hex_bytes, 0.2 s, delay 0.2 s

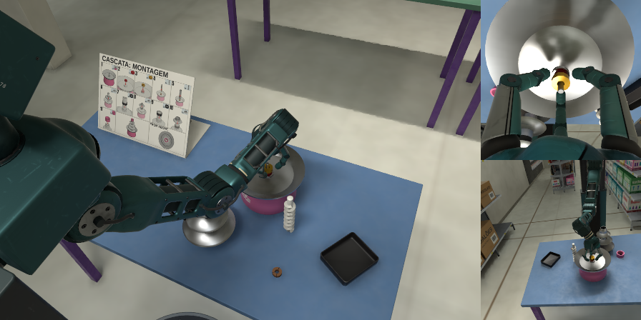R 20 927 772, 1 100 -1, 60 -1 -80, 43, tips 0 -29 152, 26 15 152, -26 15 152. Camera 1781, -5 75 65, 100 7 0

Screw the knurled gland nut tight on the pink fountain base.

8087FC8037F281343ACEA80084C8007B37CD7FE84D7DA800
